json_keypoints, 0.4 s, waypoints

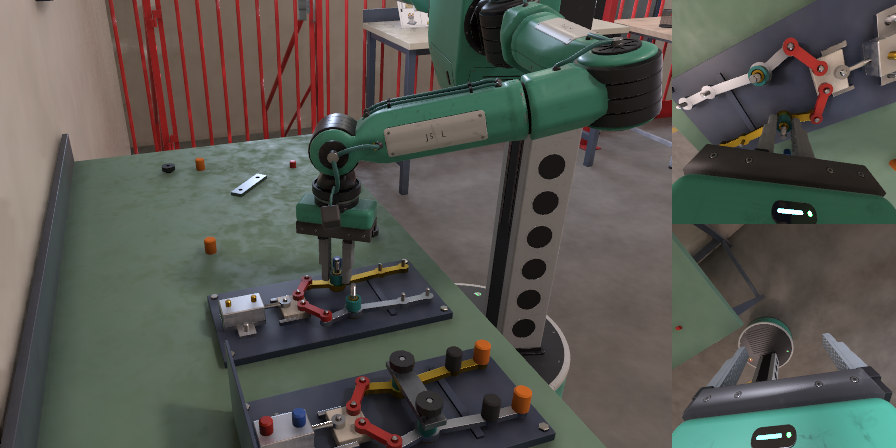R 456 -321 1143, -1 0 -100, -9 -100 0, 110. L 426 615 900, 0 0 -100, 95 -32 0, 21. Base. Camera 471 1393 1397, -5 -88 -47, -100 6 0
{"right": {"points": [456.3, -321.2, 1263.5, 461.6, -256.3, 1143.6, 449.8, -385.7, 1143.4]}, "left": {"points": [425.4, 615.0, 1019.8, 445.0, 608.3, 899.9, 406.2, 621.3, 899.8]}, "base": [0.0, 0.0, 0.000]}

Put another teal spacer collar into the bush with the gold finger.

{"right": {"points": [456.4, -321.1, 1263.4, 461.7, -256.1, 1143.6, 449.9, -385.5, 1143.3]}, "left": {"points": [425.7, 615.4, 1020.0, 452.5, 606.2, 900.1, 399.0, 624.1, 900.0]}, "base": [0.0, -0.1, 0.000]}
